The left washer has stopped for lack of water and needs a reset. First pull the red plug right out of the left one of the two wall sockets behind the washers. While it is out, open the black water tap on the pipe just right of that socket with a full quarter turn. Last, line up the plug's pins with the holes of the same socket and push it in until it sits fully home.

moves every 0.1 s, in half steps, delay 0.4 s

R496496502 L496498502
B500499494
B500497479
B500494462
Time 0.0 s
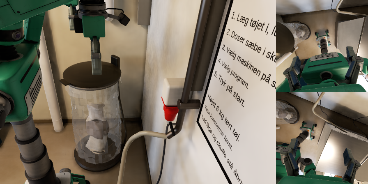C532 R475556371500600500521500402116e407532330 L438550448500600500521500402116e382525506

B501492449
B501492444
B500493449
B500495464
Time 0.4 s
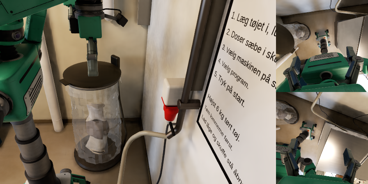C532 R472556367500600500517500402116e404532329 L439550446500600499517499402116e384525504

B500497483
hold
hold
hold
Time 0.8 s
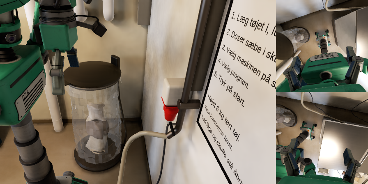C532 R461556345500600501503501400116e388532319 L440550428500600500503500400116e394525496

hold
hold
hold
hold
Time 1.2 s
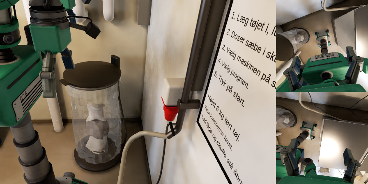C532 R460556344500600500501500400116e385532319 L440550428500600500501500400116e396525496

hold
hold
hold
R501502508503502500460 L505504506498500496477
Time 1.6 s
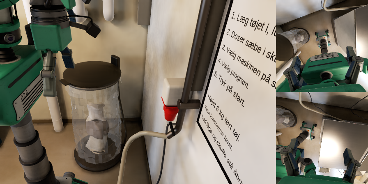C532 R459556344500600500501500400116e385532318 L439550428500600500501500400116e396525495

R507510510507506497460 L515512506497502490500
R521526512512510497460 L533528506493504485500
R533540519517512493460 L547542507488506479500
R544556524524516490460 L563556508482508474500
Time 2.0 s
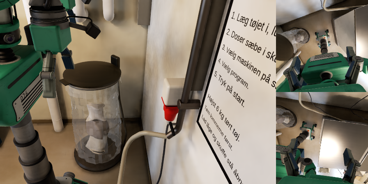C532 R460556344500600500501500400116e385532318 L440550427500600500501500400116e396525495

R549564531528516488464e521534461 L572564510477510474500
R553570533529516487500e529550447 L572566510474512474500
R555572533531516485500e528554444 L571568512470514476500
R554574531530514482500e521550451 L569568510469516478500
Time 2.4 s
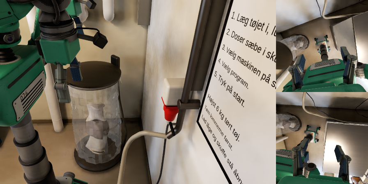C532 R465563347504599510494511401076e387534316 L448557428512599494497494400093e396524499

R551572532530512482500e516546457 L569568510471518479500
R551570532530512482500e518546461 L568568512471518479500
R551568532530514479500e519546464 L569568510470518481500e560548561
R549568531530514479500 L571570512470516481500e563556556
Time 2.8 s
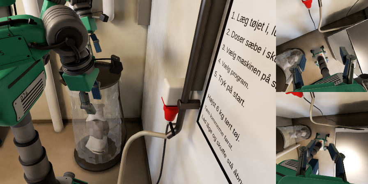C532 R477578353515594530484532407040e391542307 L463572429527593474486477404093e400526512

R548564530530514479500 L571570512471516479500e563562550
R547560527528514481500 L569566510470514476500
R544556527527516480500 L566564508473512473500
R541554525527516480500 L566562508474510471500
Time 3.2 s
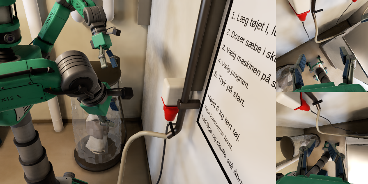C532 R488594359530584546482552417040e395551299 L478587431534581452470461413093e410533526

R540550524527518480500 L564560507478508469500
R538546523528518481500 L563556506480504466500
R538542523528518481500 L559552503481500464500
R535538520526520482500 L552546503485498462500
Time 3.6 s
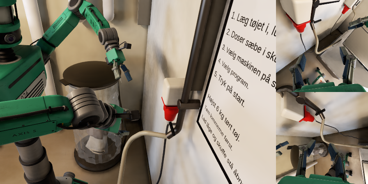C532 R498607365545568557482570431040e399559294 L493601432541563434454452425093e421545535

R533534519526520482500 L548540502490494463500
R530530519526520482500 L545532503493490463500
R529526518526522484500 L543526502495486462500
R529522518526522484500 L540522502500482463500
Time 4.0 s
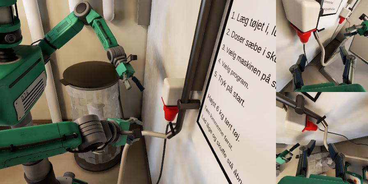C532 R507617369560550562483584449040e404567292 L507613433551543426441454433093e428552533

R526518519525522483500 L536518501503480465500
R524516515523522485500 L532514501505480466500
R521512515525522486500 L527512500507478466500
R521510515525522486500e542532520 L523510499508476469500
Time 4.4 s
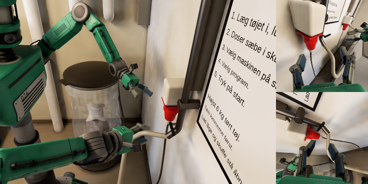C532 R514624372574531560487594467040e410574293 L516621433565524428435468431093e431550515

R518508513522522486500 L520506497508476471500
R516504512518520488500 L517502497509480477500e509528447
R513502509514516491500 L514502498508484481500e513530475
R513498512509510494500 L517498497505490489500e515526489
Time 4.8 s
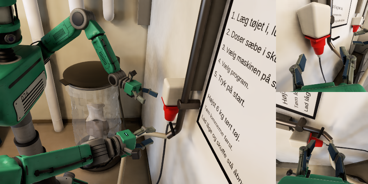C532 R520628375585513551493599486040e418581295 L523624432578510439440486421093e434553498

R515498511 L515500496e513522492
R509496509 L508496496498498499500e509514494
hold
L496496502
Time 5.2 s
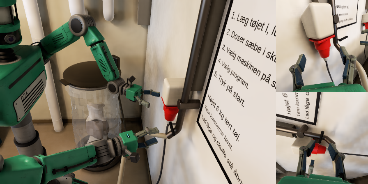C532 R524629377591501540499600499040e425585300 L527626431586501450450499414093e435557488

hold
hold
hold
R496494502 L498496503
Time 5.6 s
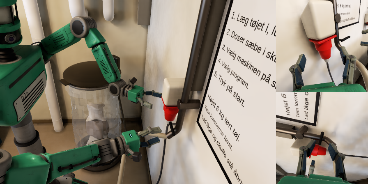C532 R526630378592500540500600500040e427586302 L529626430587500451451500413093e436559487

R496492502 L495494504
hold
hold
hold
L506496495e509514501
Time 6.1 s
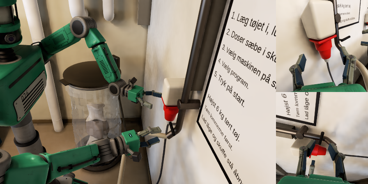C532 R526629378592500540500600500040e427586302 L529626430587500451451500413093e436559487

L517496487e515522506
L532496476e523534506
L545494468e524542495
L552496466
